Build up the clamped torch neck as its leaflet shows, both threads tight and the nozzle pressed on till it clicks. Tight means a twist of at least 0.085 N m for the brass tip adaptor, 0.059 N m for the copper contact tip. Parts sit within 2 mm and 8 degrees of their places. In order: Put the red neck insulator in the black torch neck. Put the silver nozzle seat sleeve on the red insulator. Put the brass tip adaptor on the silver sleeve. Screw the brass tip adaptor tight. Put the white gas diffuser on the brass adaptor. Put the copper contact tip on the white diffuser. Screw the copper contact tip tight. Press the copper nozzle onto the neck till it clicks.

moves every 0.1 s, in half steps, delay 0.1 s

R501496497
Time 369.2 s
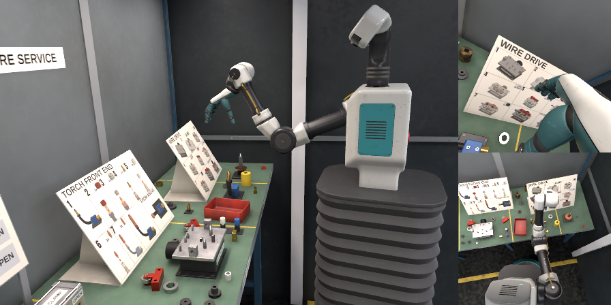C517 R488574617500600500408500540096t515488623i521606624m504606625r487607622l472604602e548587580

R501490497
R503476497e501480502
R503460497e503462501
R501446497e503448501
R500450496e503452501
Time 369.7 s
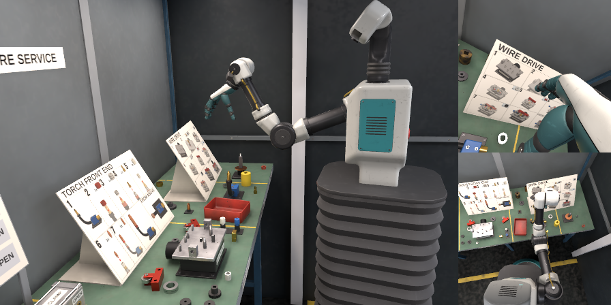C517 R488568617500600500408500540096t515488623i521606624m504606625r487607622l472604602e548583580

R500460496e504460500
R501476497e504476499
R501490497
hold
hold
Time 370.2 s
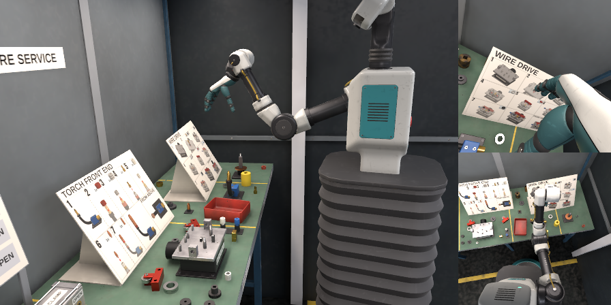C517 R488562617500600500408500540096t515488623i521606624m504606625r487607622l472604602e549574580

hold
hold
hold
Ri499500500m500493500r500499500
Ri497500500m500467494r500480501l501492504
Ri495500500m501444473r501448487l503463506
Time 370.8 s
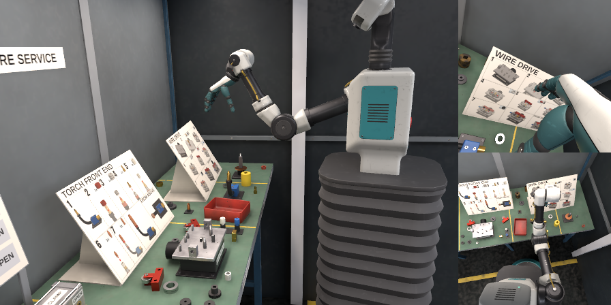C517 R488562617500600500408500540096t515488623i521606624m504605625r487606622l472604602e549575580

Ri495500500m502449457r502437457l507439486
Rm501471460r502457447l506446461
Rm501491478r502485460l505472455
Rr501499486l501496473
Rm500500494r500500498l500500491
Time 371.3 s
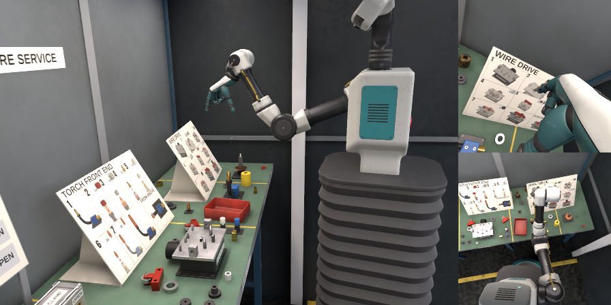C517 R488562617500600500408500540072t515488623i515605624m506544580r490540572l479538572e549575580

Rr500500498
R503500501t500506502i500488502r500500497l500500496
R512512515500502500500t500512502i500483502
R525526531500504500500t500511501i500484501
R539544549500508500500t500511500i500489500
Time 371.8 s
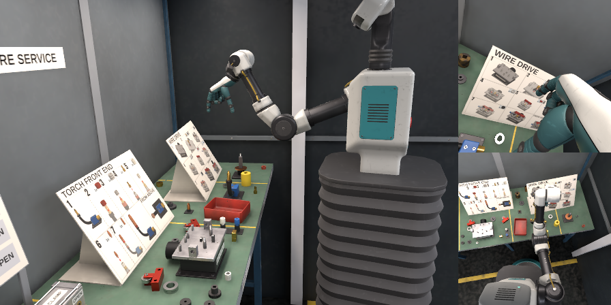C517 R489563618500600500408500540061t515493625i515595626m506544574r490540567l479539561e549576581

R548558563500510500500t500509500i500489500
R554566571500510500500t500510500i500488500
R555564573500510500500t500511500i500489500
R554564571502510499500t500509500i500495500
R555566573502510499500t500509500i500496500
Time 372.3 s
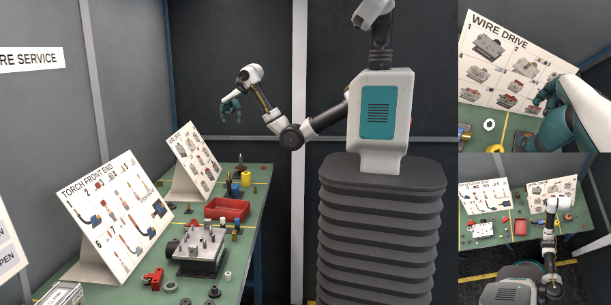C517 R500578635500600500412500547035t515510625i515576626m506544574r490540566l479539560e561589593

R555566573500510500500t500504500i500499500
R555564573501510502500t500508499i501487498m500500499r500501498l500500499
R555566573501510502500t500504500i500499500m500500501r500501500l501500500
R555566573500510500500t501511498i501490498m501500500r500500499l500500499
R555566573500510500500t500501500i499505501m500500501r500500501l501500500
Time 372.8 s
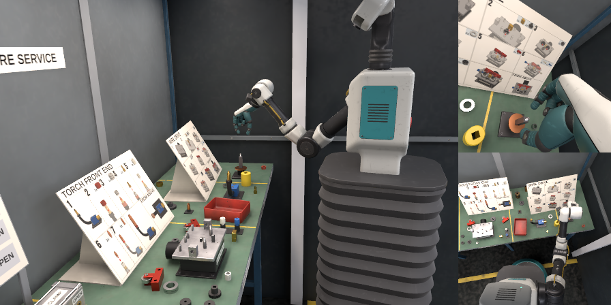C517 R514596655500600500416500555020t515520624i516567625m506544573r490540565l479539559e583600609

R555566573500510500500
R552566572502510499500i499506501
R553564574503512501500
R555566573501512502500
R554566571500510500500
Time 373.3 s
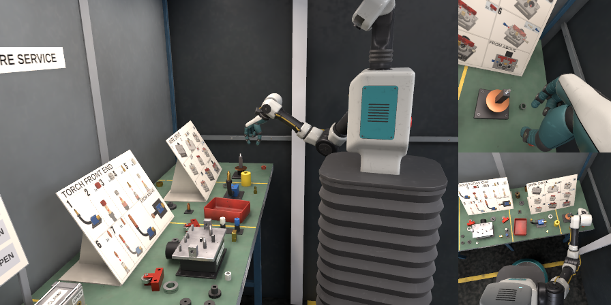C517 R527614675500600500422500562021t515522624i515572626m506544574r490540566l479539559e605602620

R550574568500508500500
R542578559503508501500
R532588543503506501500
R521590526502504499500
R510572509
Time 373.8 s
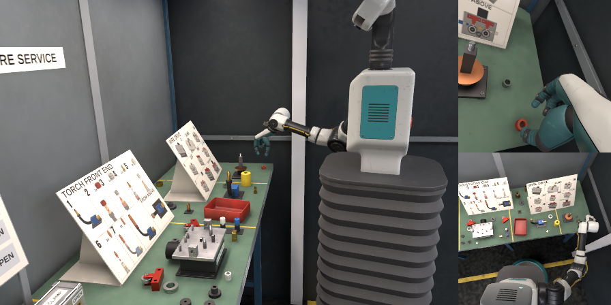C517 R539634691500600500426500568021t515522624i515572626m506544574r490540566l479539559e617601624

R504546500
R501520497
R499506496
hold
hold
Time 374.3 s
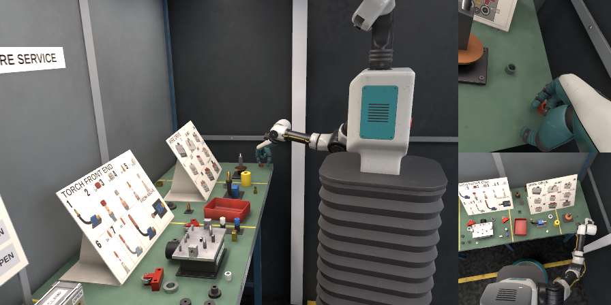C517 R540646693500600500427500568021t515522624i515572626m506544574r490540566l479539559e616603621

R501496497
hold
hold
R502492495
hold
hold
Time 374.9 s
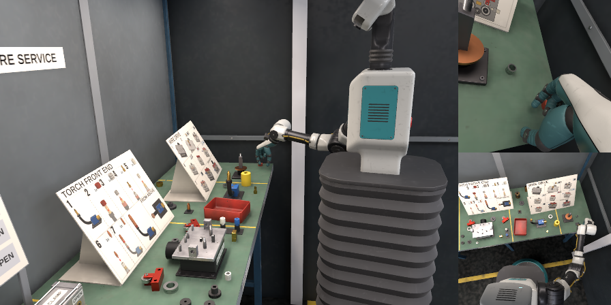C517 R540645693500600500427500568021t515522624i515572626m506544574r490540566l479539559e616603621

hold
R500474500500502500500
R498454507500504500500
R492446535501512502500
R490460562500518500500
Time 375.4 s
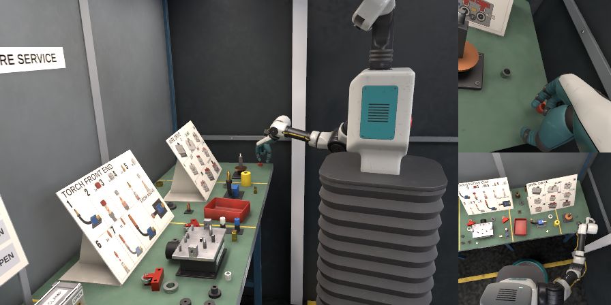C517 R540640694500600500428500570021t515522624i515572626m506544574r490540566l479539559e616602622

R487488576500522500500
R488520567500522500500
R492540540
R499536513502506499500
R502522499
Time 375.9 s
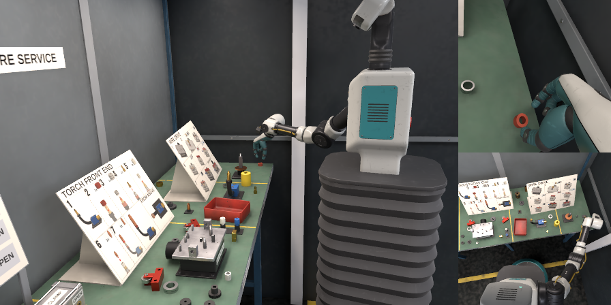C517 R537642709500600499440501580021t515522624i515572626m506544574r490540566l479539559e600594626

hold
hold
hold
hold
R500508496
R500518496
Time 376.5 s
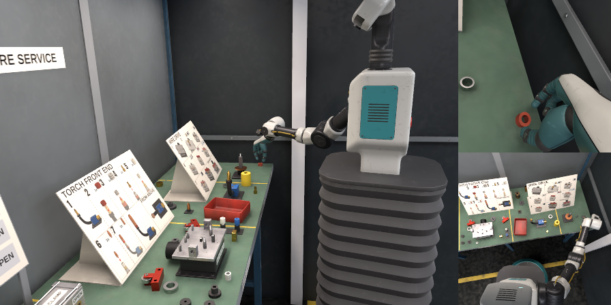C517 R537644710500600500440500580021t515522624i515572626m506544574r490540566l479539559e599595625

R502524495
R501520497
R501512497
hold
hold
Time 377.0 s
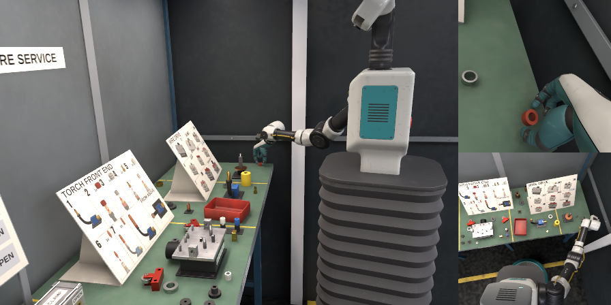C517 R537650709500600500440500580021t515522624i515572626m506544574r490540566l479539559e597595624

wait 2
Rt500505500i500494500
R503496497
Rt500505500i500494500
R503496497500498500500t500504500i500494500
Rt500504500i500494500
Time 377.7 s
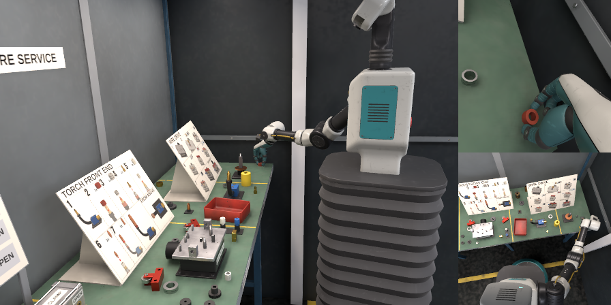C517 R537650709500600500440500580014t515526624i515567626m506543574r490540566l479539559e598595624

Rt499504500i500493500
Rt500502500i500496499
R501492497t500507498i501492497m500500498r500500498l500500499
R501474497t501512497i502489496m500500497r500500497l500500497
R500450496t502513496
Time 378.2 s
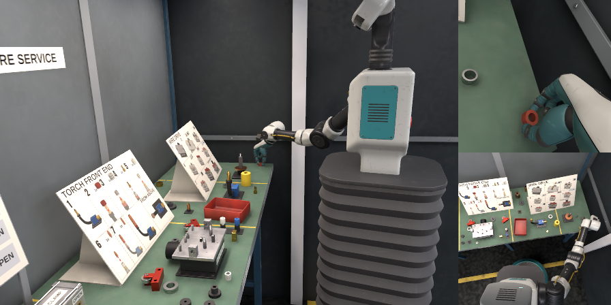C517 R537650709500600500440500580011t515527625i515562626m506544574r490540566l479539559e598595624

R498424490t502514496i502488496m500500497r500500497l501500497
R494408479m500500497r500500497l501501497
R482406460t501512497m500500497
R470416439500502500500m500500497r500500497l500500498
R458436422500504500500m500500497l500500498
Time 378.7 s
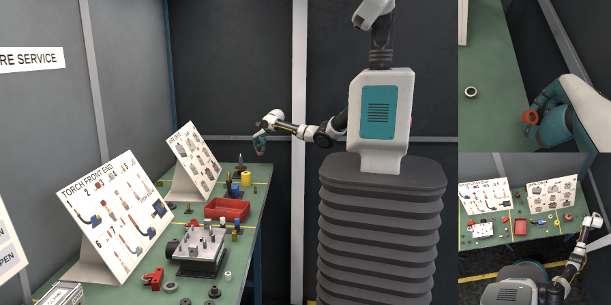C517 R535632706500600500440500580009t515529624i516562625m506544569r490540561l479540555e602595626

R452450409500506500500m500500497r500501497l500500498
R450462406
R447464403497504499500i501488497m500500497l500501499
R449466404499506498500r499501498l500501499
R449466404500506500500
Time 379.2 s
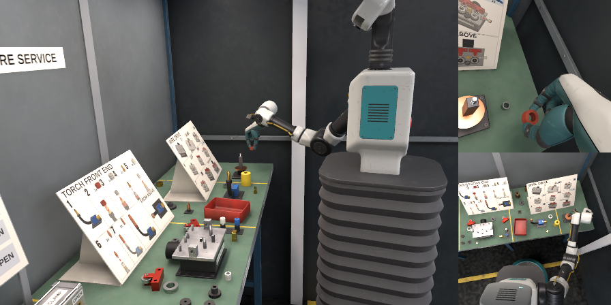C517 R524620685500600500443500582010t515528624i516562625m506544565r491541558l479540552e596601617

R454468411500504500500i502488496m500501498r499501499l500501499
R457470418500504500500
R466476436
R479484457497502499500
R489490478
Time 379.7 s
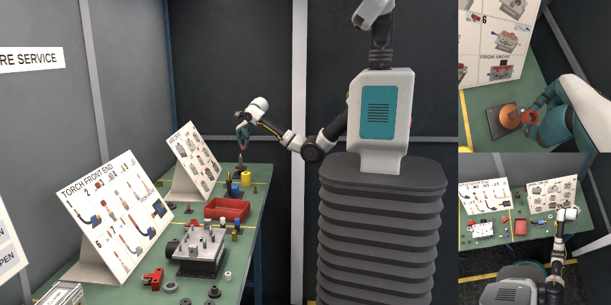C517 R512613663500600501447499584010t515528624i515562626m506545562r490542556l478542551e582604601

R496494491
hold
hold
B498499503
B494497513
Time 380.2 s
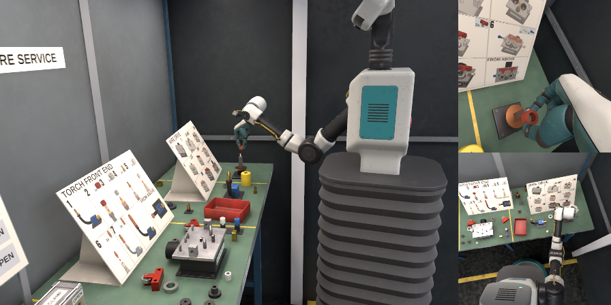C517 R511612661500600500447500585010t515528624i515562626m506545562r490542556l478542551e580604600

B487494527
B480491541
B474488553
B469486564
B466484571
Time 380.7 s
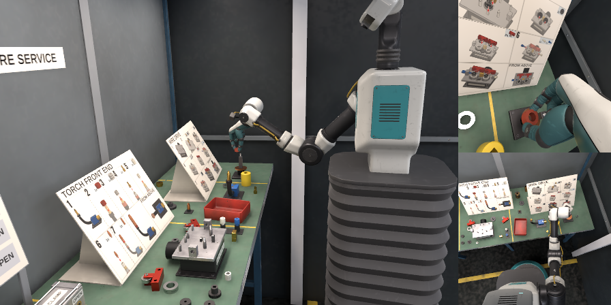C517 R504612649500600500437500578010t515528624i515562626m506545562r490542556l478542551e581604597

B464483575
B463482576
B464483574
B467484569
B471486560
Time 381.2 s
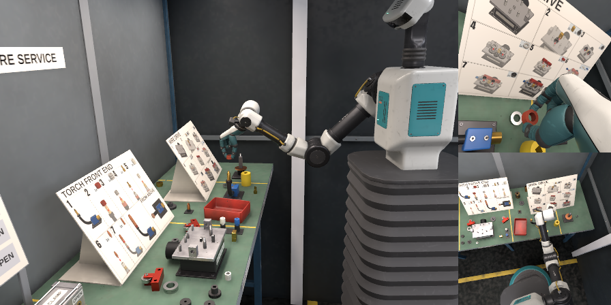C517 R495612619500600500419500558010t515528624i515562626m506545562r490542556l478542551e582604588

B476488550
B481491539
B488495524
B495498510
hold
